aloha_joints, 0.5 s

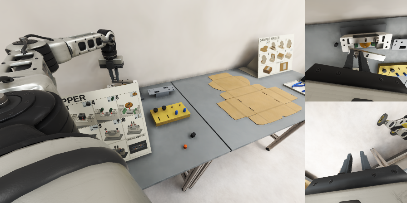R joints 111 85 -102 92 -88 99 -35, 379 -502 232, 0 0 -100, -67 74 0, 24. L joints 86 85 -88 66 -90 88 -150, 361 628 160, -1 0 -100, 75 -66 -1, 15. Torso joints 478. Base. Head 46 41. Camera 99 60 509, 52 54 -66, 72 -70 0
[1.506, 1.482, -1.544, 1.159, -1.566, 1.538, -2.620, 0.14, 1.939, 1.480, -1.776, 1.603, -1.530, 1.732, -0.617, 0.22, 0.478, 0.000, 0.000, 0.000, 0.800, 0.720]

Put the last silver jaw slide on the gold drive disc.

[1.504, 1.492, -1.542, 1.163, -1.559, 1.535, -2.625, 0.00, 1.938, 1.476, -1.776, 1.601, -1.529, 1.731, -0.615, 0.22, 0.478, 0.000, 0.000, -0.007, 0.798, 0.720]
